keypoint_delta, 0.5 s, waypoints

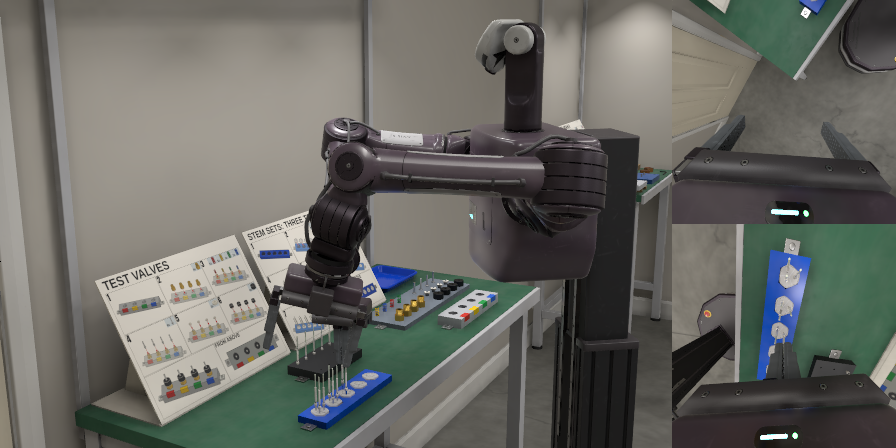R 2 630 1559, 0 100 0, -96 0 29, 1. L -50 459 1171, -24 96 12, 97 25 -2, 110. Base. Camera 1519, 0 22 97, 100 2 0

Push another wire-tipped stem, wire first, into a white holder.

R499503500498499501506499499 L500500499500501501500501500 B500500500
